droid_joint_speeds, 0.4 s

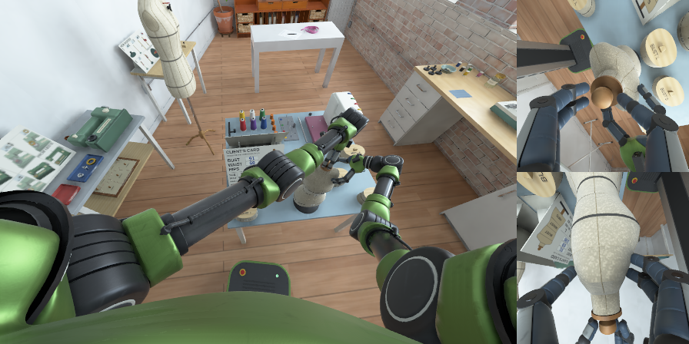R joints 31 29 58 64 -87 154, 589 -317 354, -17 80 -57, -98 -21 0, 71, tips 0 -46 145, 12 45 146, -12 40 147. L joints -44 63 29 -8 -71 -160, 582 -266 449, -27 13 -95, 86 -41 -30, 39, tips 0 29 145, 12 -27 147, -12 -27 147. Torso joints 845. Base. Camera 103 3 1096, 52 5 -85, 9 -100 0

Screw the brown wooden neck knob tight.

[0.00, 0.00, 0.00, 0.00, 0.00, 0.00, 0.55, 0.000, 0.000, 0.000, 0.000, 0.000, 0.000, 0.000, 0.000, 0.000, 0.00, -0.03, 0.08, -0.53, -0.62, 1.96, 0.66, 0.000, -0.011, 0.000, 0.000, 0.000, -0.002, 0.000, 0.000, 0.000, 0.000, 0.000, 0.000, 0.000]
